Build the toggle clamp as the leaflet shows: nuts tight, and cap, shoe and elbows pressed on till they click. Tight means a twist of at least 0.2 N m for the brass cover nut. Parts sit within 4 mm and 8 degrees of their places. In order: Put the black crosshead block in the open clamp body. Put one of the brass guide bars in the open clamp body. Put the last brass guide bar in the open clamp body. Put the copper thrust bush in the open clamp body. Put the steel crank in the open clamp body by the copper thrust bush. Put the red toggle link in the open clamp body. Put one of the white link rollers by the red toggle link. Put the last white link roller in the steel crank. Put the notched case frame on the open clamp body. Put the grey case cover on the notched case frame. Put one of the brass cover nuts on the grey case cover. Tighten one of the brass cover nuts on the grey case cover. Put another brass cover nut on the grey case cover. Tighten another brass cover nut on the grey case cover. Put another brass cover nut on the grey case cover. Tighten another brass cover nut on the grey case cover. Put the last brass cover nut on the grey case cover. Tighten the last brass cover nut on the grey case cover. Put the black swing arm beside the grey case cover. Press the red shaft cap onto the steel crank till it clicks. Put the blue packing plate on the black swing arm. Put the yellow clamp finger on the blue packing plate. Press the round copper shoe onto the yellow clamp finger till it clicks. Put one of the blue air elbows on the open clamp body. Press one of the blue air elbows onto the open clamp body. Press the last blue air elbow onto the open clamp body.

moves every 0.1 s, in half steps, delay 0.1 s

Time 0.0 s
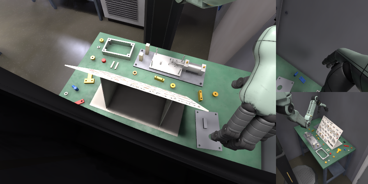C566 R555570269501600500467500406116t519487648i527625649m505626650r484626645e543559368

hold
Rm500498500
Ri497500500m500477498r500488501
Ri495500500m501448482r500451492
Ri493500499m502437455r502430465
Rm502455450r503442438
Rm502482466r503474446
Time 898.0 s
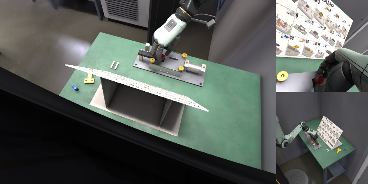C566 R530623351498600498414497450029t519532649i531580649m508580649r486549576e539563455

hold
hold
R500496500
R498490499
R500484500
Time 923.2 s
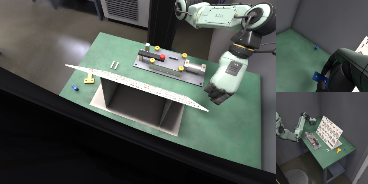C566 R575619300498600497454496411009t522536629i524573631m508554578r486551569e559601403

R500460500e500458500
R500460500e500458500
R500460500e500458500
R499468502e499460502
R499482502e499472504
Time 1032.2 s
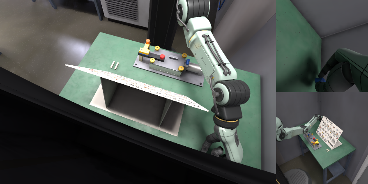C566 R565636246461585465562496422003t520540648i522569650m508554576r487551568e552584370

R506494509
R502496504
hold
hold
hold
R504496508
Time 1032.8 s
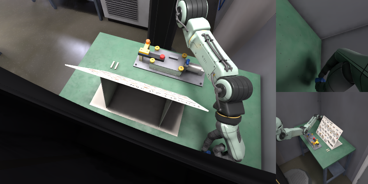C566 R566635248461585465562497421003t520540648i522569650m508554576r487551568e553587373

R509494522
R516490539500498500500
R519486552
R522484561500498500500
R525484566500498500500
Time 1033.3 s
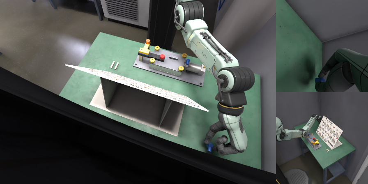C566 R569633254461585465563496422003t520540648i522569650m508554576r487551568e554596379

R527486568502498501500
R525484566502498501500
R527484568502498501500
R524484568502498501500t503511497i501490497
R520486570502498501500
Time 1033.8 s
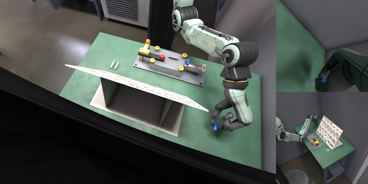C566 R577628274462585463565496424003t520540648i522569650m508554576r487551568e556609392

R517488575
R511488578
R505488581
R502492581
R502494581
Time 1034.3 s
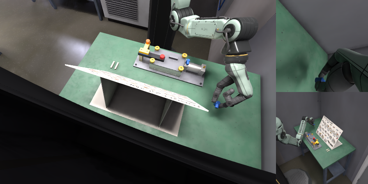C566 R580624295463585462566496425003t521540648i521570650m508554576r487551568e556619406

R502492581
R503490582
R502492581
R503494577t500510497i502489496
R500496567
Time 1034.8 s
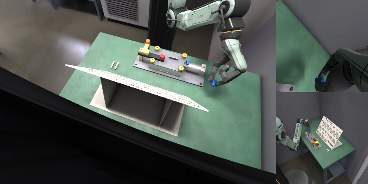C566 R581622316463585462566496425003t521540648i521570650m508554576r487551568e554626420

R500500557
R498502546
R498504536
R497506530
R496508529
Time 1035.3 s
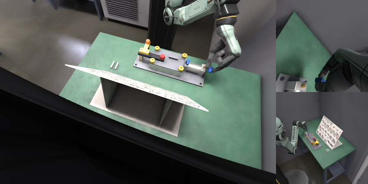C566 R581622333462585463566496425003t521540648i522569650m508554576r487551568e552630430

R495506526
R496504525
R498502519
R499504512
hold
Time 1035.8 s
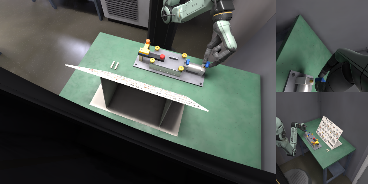C566 R580623340462585463566496425003t521540648i522569650m508554576r487551568e550631436

R499500502
hold
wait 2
R500502500500494500500
R499506502500490500500
R499508502500490500500
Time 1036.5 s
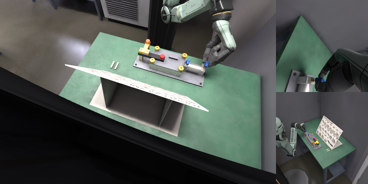C566 R580624341463585463567497426003t521540648i522569650m508554576r487551568e549632437

R499506502500490500500
R499504502500492500500
R500502500
hold
hold
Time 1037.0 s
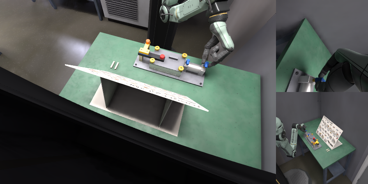C566 R580625341466585460572497431003t521540648i522569650m508554576r487551568e548632439

hold
R500502500
hold
R500504500
R500504500
R500504500
R500504500
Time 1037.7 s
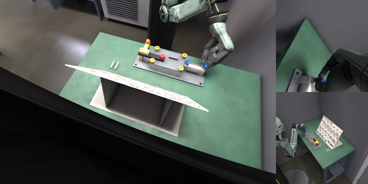C566 R580626341466585460572497431003t521540648i522569650m508554576r487551568e547632439

hold
hold
hold
hold
R498502499
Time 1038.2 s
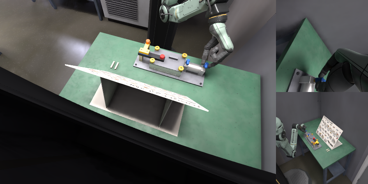C566 R580626341466585460572497431003t520540648i522569650m508554576r487551568e547632439

R498504499
R500504500
hold
R500502500
hold
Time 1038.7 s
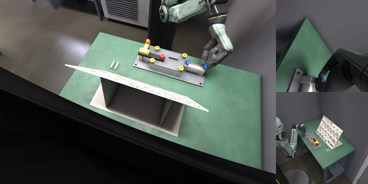C566 R580627341466585460572497431003t520540648i522569650m508554576r487551568e547632440

hold
hold
R500502500500502500500t501516495i503483494
Rt501519493i503480492
R502502501500502500500t501520493i503479492
Rt502520493
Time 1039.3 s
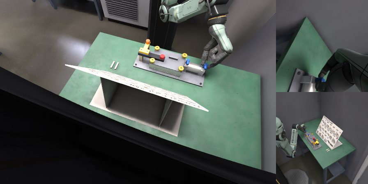C566 R580628341465585460572497430002t520540648i522569650m508554576r487551568e547632440

R500500500500502500500
hold
hold
hold
hold
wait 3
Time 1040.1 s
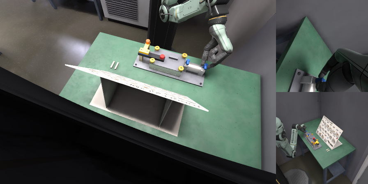C566 R580628341465585461571497429002t519541648i522569650m508554576r487551568e547632440

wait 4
R499500502
hold
hold
R497500500
hold
R499500502
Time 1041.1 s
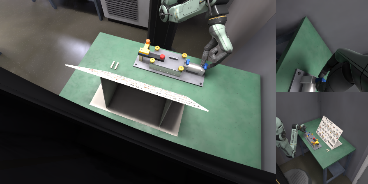C566 R580628341465585461571497429002t519541648i522569650m508554576r487551568e547633440

Rt504520494
hold
hold
hold
R500502500
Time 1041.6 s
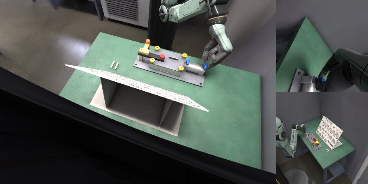C566 R580628341465585461571497429002t520541648i521569650m509554576r487551568e547633440

R500504500
R499504502
R499504502
R498506499
hold
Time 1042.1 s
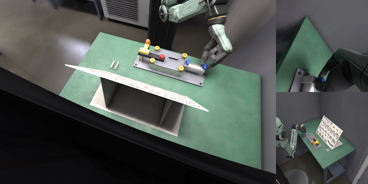C566 R580628341465585461571496429002t520541648i521569650m508554576r487551568e547633441

R499504502
hold
hold
hold
R499506502
hold
R497508500
hold
R499510502
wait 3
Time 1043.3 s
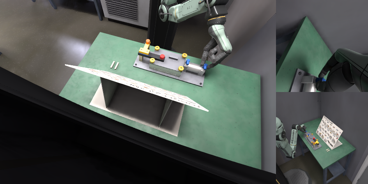C566 R580629341465585460571496429001t519542648i521570650m508554576r487551568e547633441

R498508499
R498504499
hold
R500502500
R500498500
hold
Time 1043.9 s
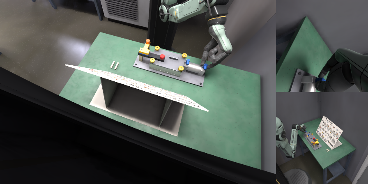C566 R580628341465585461571497429001t520541648i521569650m508554576r487551568e547633441

R500498500
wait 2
R499500502
Rt502515495i503484494
Rt501505498i501494498
Rt500499500i500501500
hold
Rt500499500
Ri500500499
Rt500497500i499502500
